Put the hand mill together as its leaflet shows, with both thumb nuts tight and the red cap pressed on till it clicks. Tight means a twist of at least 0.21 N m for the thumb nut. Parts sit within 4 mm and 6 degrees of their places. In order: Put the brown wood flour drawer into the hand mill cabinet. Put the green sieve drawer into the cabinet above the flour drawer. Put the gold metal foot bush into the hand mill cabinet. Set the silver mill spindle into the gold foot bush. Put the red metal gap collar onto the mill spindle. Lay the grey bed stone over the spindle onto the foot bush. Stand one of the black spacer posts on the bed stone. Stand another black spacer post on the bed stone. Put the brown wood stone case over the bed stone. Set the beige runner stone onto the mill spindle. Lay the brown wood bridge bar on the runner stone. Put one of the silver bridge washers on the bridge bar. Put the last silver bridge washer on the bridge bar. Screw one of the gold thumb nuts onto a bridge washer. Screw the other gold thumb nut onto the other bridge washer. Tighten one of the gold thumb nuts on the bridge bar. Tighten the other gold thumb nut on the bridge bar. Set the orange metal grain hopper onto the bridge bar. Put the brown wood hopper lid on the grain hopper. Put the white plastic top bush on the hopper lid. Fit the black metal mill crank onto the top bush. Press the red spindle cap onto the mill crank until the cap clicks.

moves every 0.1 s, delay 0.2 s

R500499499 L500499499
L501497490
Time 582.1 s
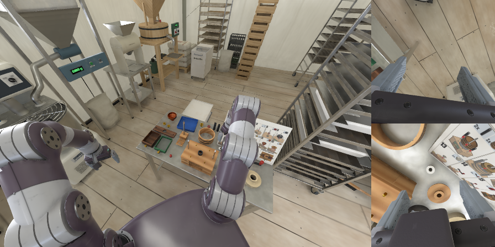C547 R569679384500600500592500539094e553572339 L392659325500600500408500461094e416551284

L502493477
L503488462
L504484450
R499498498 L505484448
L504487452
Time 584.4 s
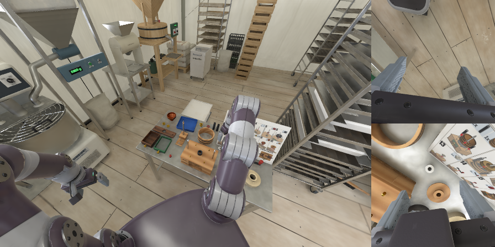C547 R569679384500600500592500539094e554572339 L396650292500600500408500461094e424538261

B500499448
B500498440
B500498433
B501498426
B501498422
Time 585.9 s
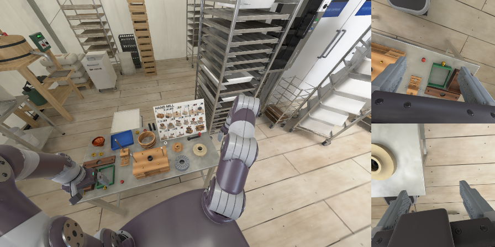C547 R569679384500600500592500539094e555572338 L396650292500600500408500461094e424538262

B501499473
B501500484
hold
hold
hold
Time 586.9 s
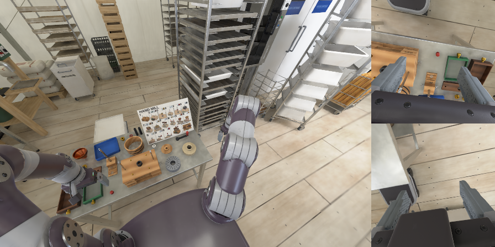C547 R569679384500600500592500539094e553572339 L396650292500600500408500461094e424538260

L457531494500475500460
L450536494500466500461
L448539493500460501500
L449539493500458502500
L450538493500457502500
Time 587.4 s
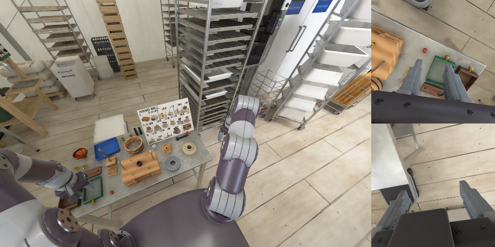C547 R569679384500600500592500539094e553572339 L379662291501600499427500432024e408546267

L450537494501457501500
L449538494501458501500
L449541493500458502500
L453540492500464502500
L459538493500471502500
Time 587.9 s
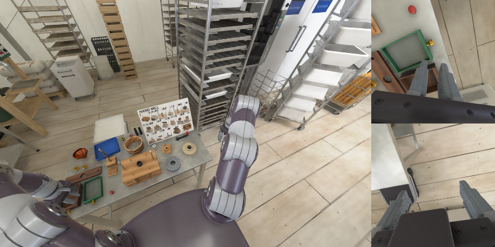C547 R569679384500600500592500539094e553572339 L350685288502600500503500400022e382573270

L471531495500482502500
L484524497500490502500
L493512499
L498503499501499501500
hold
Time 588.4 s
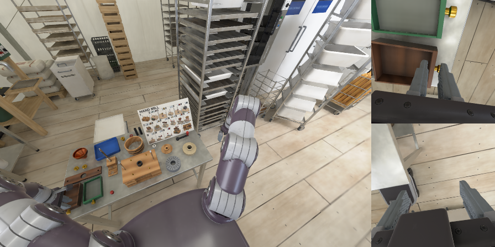C547 R570679384500600500592500539094e553572339 L335702285501600499540499408022e374590269

hold
hold
hold
L501499500
L501499501
hold
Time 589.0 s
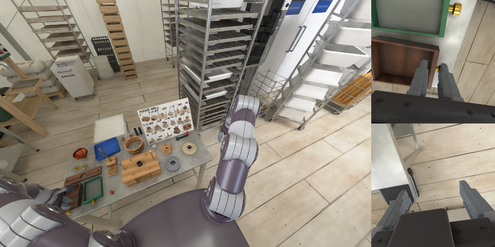C547 R569679384500600500592500539094e553572339 L334702285500600500540500408022e373590269

hold
hold
L502512497
L503525496
L503529497
L501524498
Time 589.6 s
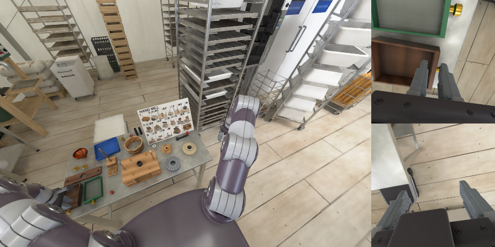C547 R569679384500600500592500539094e553572339 L335706285500600500540500408022e372594269

L501513499
L501504499
hold
L500499499500500500478
hold
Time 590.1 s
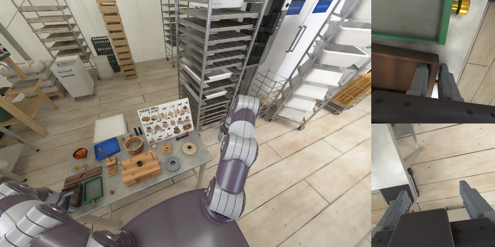C547 R569679384500600500592500539094e553572339 L335715285500600500540500408022e372600269

hold
hold
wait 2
L503485499
L507472499
L517468496
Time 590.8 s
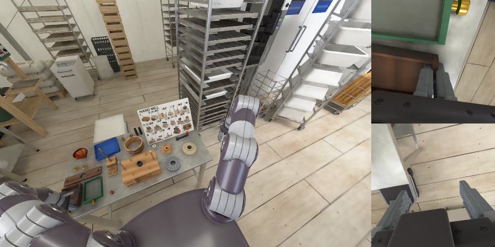C547 R569679384500600500592500539094e553572339 L335714285500600500540500408009e371600269

L530473493
L545481489
L558489486
L564495485
L566497484
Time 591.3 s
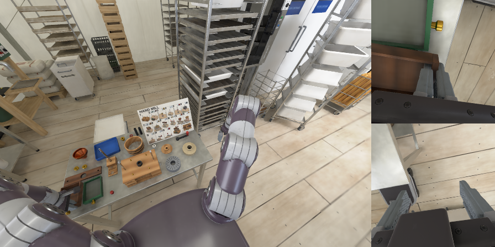C547 R569679384500600500592500539094e553572339 L350701282499600500540501408009e379580269

L565499484
Re500501500 L565500483e514493510
L566502487
L566503494
L567505501
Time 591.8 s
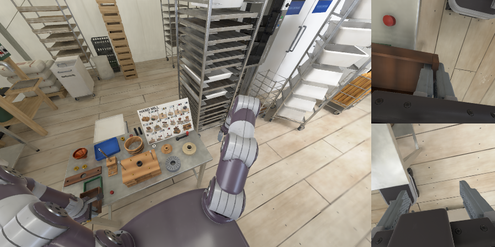C547 R569680384500600500592500539094e553572339 L385701274500600500540500408009e388574273

L568507508
L567510515
L564513520
L561516524503500500500
L558517526505500500500
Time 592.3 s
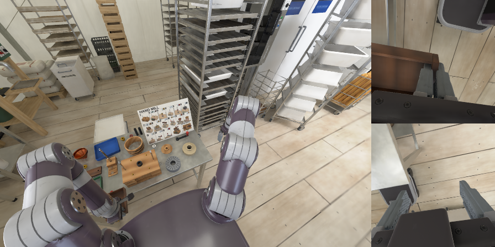C547 R569680384500600500592500539094e553572339 L416705277499600499540499408009e406580292

L555515524506500500500
L548513522505501500500
L532510521505501501500
L517507518505500501500
L506503510
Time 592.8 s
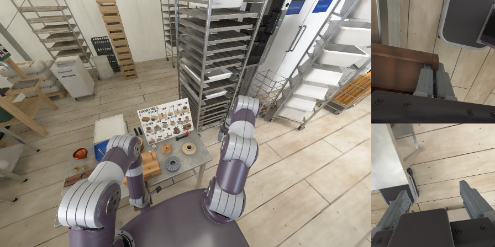C547 R569680384500600500592500539094e552572339 L445713289496600505540506409009e449589306

hold
hold
hold
hold
hold
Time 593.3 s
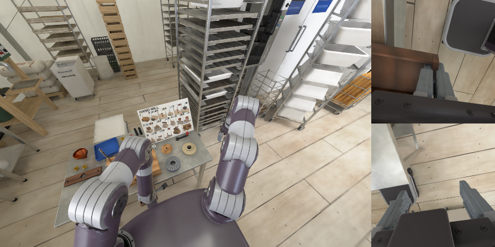C547 R569680384500600500592500539094e552572339 L450715294496599509540510409009e456590306

L499500499
hold
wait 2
L499498500501500500500
L498497502
L497498503501500500500
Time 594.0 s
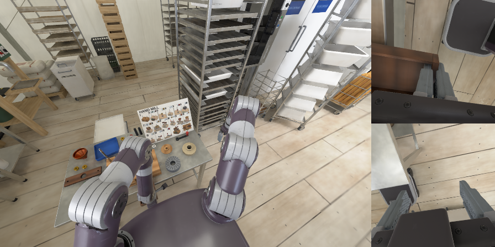C547 R569680384500600500592500539094e552572339 L450715294496599509540510409009e455591306

L497499504
L498500503
L498502502
L499503501
L499501500500500500500
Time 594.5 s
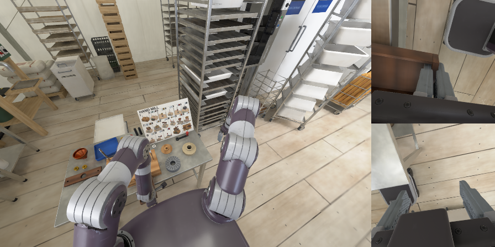C547 R569680384500600500592500539094e552572339 L449715296496599510540511409009e453590306

L499498500499500500500
L499497501498500499500
L499496501497500499500
L498495501497500499500
L498495502497500499500
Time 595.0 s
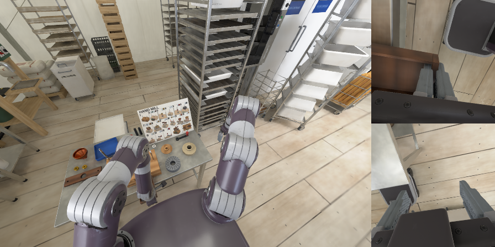C547 R569680384500600500592500539094e552572339 L448715297497600508540509409009e452589307

L498495502498500499500
L498495502498501499500
L498495502498500499500
L498496503
L497497504499500500500
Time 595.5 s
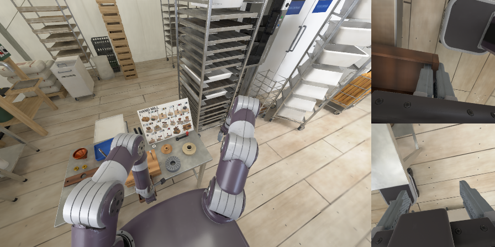C547 R569680384500600500592500539094e552572339 L447713298499600503540503408009e449587307

L497497505
L498497504500500500500
hold
hold
hold
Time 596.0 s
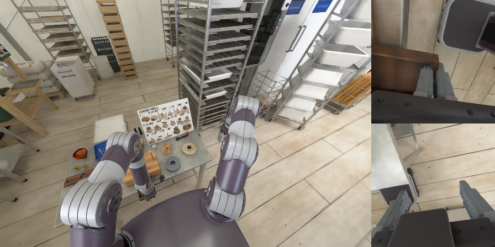C547 R569680384500600500592500539094e552572339 L446712301500600500540500408009e447585307

L496498507
L493498516
L491498521
L490498522
L490498523
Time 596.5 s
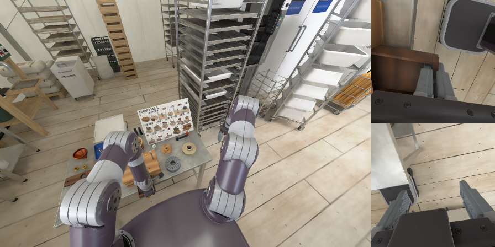C547 R569680384500600500592500539094e552572339 L444712307500600500540500409009e444585308

L491498522
L491497520
L493497516
L497497509
hold
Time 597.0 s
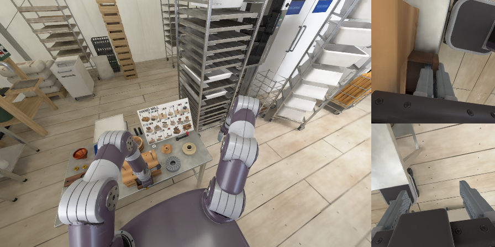C547 R569680384500600500592500539094e553572339 L439712318500600499541499409009e440585308

hold
L500498499500500500500
hold
hold
hold
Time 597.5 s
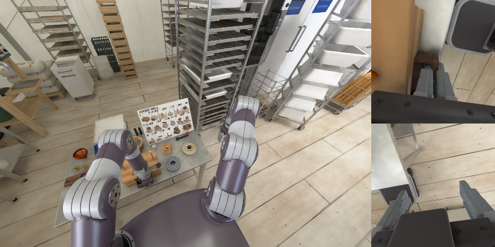C547 R569680384500600500592500539094e553572339 L439712318500600499540499409009e439585310

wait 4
L500498499500500500514
L500499499500500500513
hold
L499495499501500500500
L499487500502500500500
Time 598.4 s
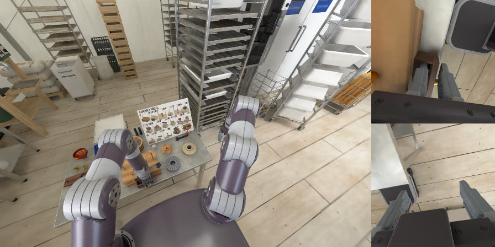C547 R569680384500600500592500539094e552572339 L439712319500600499541499409022e439585310

L499482499
Re500500501 L499480499e500483488
L499484495e500486489
Re500500502 L500491489500501500478e501492491
L500497480
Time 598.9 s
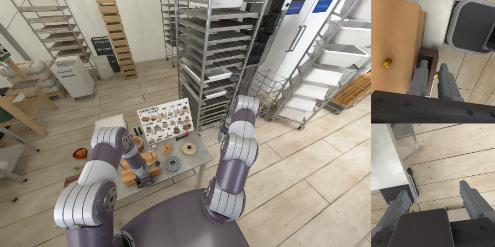C547 R569680384500600500592500539094e553572339 L439703318500600501540501409022e439577306

L499500472499500500500
Re500502500 L497503472e496502502
L495507477
L494515487
L495523495
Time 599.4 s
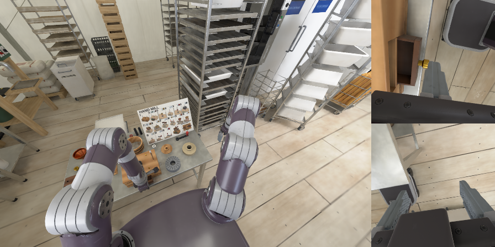C547 R569680384500600500592500539094e552572339 L438704308500600500540500408000e438576304

L497521500
L498512503
L497503506
L494500510
L493499512
